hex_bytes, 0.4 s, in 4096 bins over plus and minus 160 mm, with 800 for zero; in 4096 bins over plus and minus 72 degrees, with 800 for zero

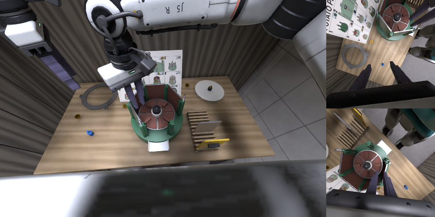R -91 322 244, 0 100 1, -77 0 -64, 18. L -312 253 294, 0 100 0, 56 0 -83, 70. Base. Head -3 56. Camera 598, 0 83 56, 100 0 0

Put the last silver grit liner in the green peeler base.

A8D5448167F57F9691DC4800800800800800800743800800800800800
